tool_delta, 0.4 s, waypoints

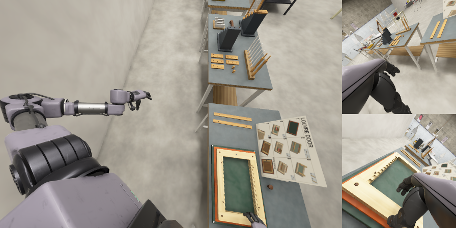R 448 869 -321, 1 100 0, 12 0 99, 62, tips 15 8 124, 24 85 125, 5 85 125, -14 85 122, -36 85 109. L -188 695 384, 0 100 0, -67 0 -74, 96, tips 15 12 123, 26 -105 124, 5 -106 125, -16 -106 122, -40 -102 103. Base. Camera 954, 0 92 40, 100 0 0

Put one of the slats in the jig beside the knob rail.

R501501489500500500499t500500500i500500500m500500500r500500500l500500500 L500500500500500500500 B500500500
